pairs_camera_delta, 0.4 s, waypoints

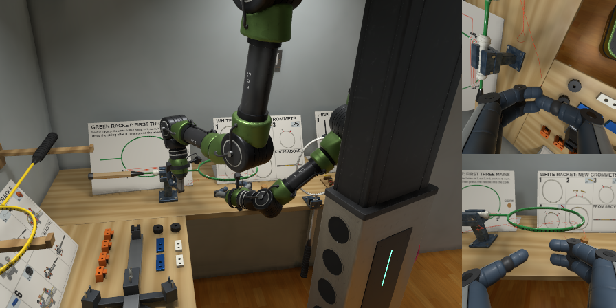R 1 123 1290, -20 -19 96, 97 -15 17, 29, tips 0 -23 130, 12 22 131, -12 22 131. L -201 114 1243, -22 67 70, 42 72 -55, 0, tips 0 4 129, 12 -4 131, -12 -4 131. Base. Camera 1561, 3 -91 -42

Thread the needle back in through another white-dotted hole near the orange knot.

R: position x=+0 y=+0 z=+0 grip=+1 thumb thumb_x=+0 thumb_y=+0 thumb_z=-1 index index_x=+0 index_y=+0 index_z=+0 middle middle_x=+0 middle_y=+0 middle_z=-1 | L: position x=+0 y=+0 z=+0 thumb thumb_x=+0 thumb_y=-3 thumb_z=-2 index index_x=+0 index_y=+2 index_z=-1 middle middle_x=+0 middle_y=+2 middle_z=-1 | base forward=+0 left=+0 turn_left=+0.0
